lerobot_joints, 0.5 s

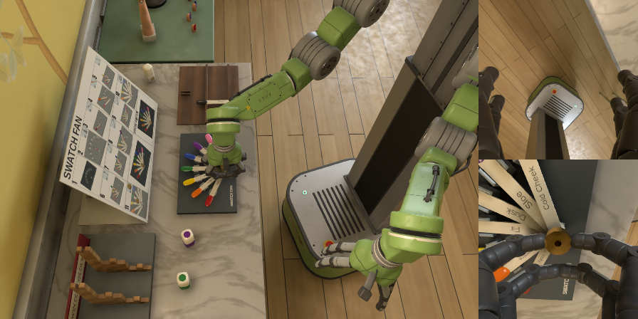R joints -20 16 23 54 143 113 -5, 537 -28 836, 0 0 -100, -98 20 0, 20, tips 18 -18 131, 18 18 130, -18 6 129, -18 -5 129. L joints 38 -36 82 72 64 -144 150, 386 397 1014, 16 -2 -99, 61 -79 12, 126, tips 18 74 147, 18 -74 147, -18 -74 147, -18 74 147. Torso joints 794. Base. Camera 704 535 1898, -18 -48 -86, -95 32 2
{"right_j1.pos": -20.5, "right_j2.pos": 15.8, "right_j3.pos": 23.0, "right_j4.pos": 53.9, "right_j5.pos": 142.6, "right_j6.pos": 113.4, "right_j7.pos": -5.1, "right_grip.pos": 16, "right_thumb_x.pos": 18.4, "right_thumb_y.pos": -17.6, "right_thumb_z.pos": 130.7, "right_index_x.pos": 18.4, "right_index_y.pos": 18.1, "right_index_z.pos": 130.4, "right_middle_x.pos": -18.4, "right_middle_y.pos": 5.8, "right_middle_z.pos": 129.5, "right_ring_x.pos": -18.4, "right_ring_y.pos": -5.3, "right_ring_z.pos": 129.1, "left_j1.pos": 37.7, "left_j2.pos": -36.3, "left_j3.pos": 82.0, "left_j4.pos": 72.2, "left_j5.pos": 63.9, "left_j6.pos": -143.7, "left_j7.pos": 150.0, "left_grip.pos": 100, "left_thumb_x.pos": 18.4, "left_thumb_y.pos": 74.0, "left_thumb_z.pos": 146.6, "left_index_x.pos": 18.4, "left_index_y.pos": -74.1, "left_index_z.pos": 146.5, "left_middle_x.pos": -18.4, "left_middle_y.pos": -74.1, "left_middle_z.pos": 146.5, "left_ring_x.pos": -18.4, "left_ring_y.pos": 74.1, "left_ring_z.pos": 146.5, "t1.pos": 793.9, "forward.pos": 0.0, "left.pos": 0.0, "turn_left.pos": 0.0}

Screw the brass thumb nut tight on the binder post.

{"right_j1.pos": -18.6, "right_j2.pos": 19.9, "right_j3.pos": 17.0, "right_j4.pos": 56.1, "right_j5.pos": 142.5, "right_j6.pos": 113.5, "right_j7.pos": 55.1, "right_grip.pos": 4, "right_thumb_x.pos": 18.4, "right_thumb_y.pos": -10.9, "right_thumb_z.pos": 126.9, "right_index_x.pos": 18.4, "right_index_y.pos": 6.3, "right_index_z.pos": 125.0, "right_middle_x.pos": -18.4, "right_middle_y.pos": -3.2, "right_middle_z.pos": 124.2, "right_ring_x.pos": -18.4, "right_ring_y.pos": 2.9, "right_ring_z.pos": 124.9, "left_j1.pos": 37.8, "left_j2.pos": -36.4, "left_j3.pos": 82.0, "left_j4.pos": 72.2, "left_j5.pos": 63.9, "left_j6.pos": -143.7, "left_j7.pos": 150.0, "left_grip.pos": 100, "left_thumb_x.pos": 18.4, "left_thumb_y.pos": 74.0, "left_thumb_z.pos": 146.6, "left_index_x.pos": 18.4, "left_index_y.pos": -74.1, "left_index_z.pos": 146.5, "left_middle_x.pos": -18.4, "left_middle_y.pos": -74.1, "left_middle_z.pos": 146.5, "left_ring_x.pos": -18.4, "left_ring_y.pos": 74.1, "left_ring_z.pos": 146.5, "t1.pos": 793.9, "forward.pos": 0.0, "left.pos": 0.0, "turn_left.pos": 0.0}
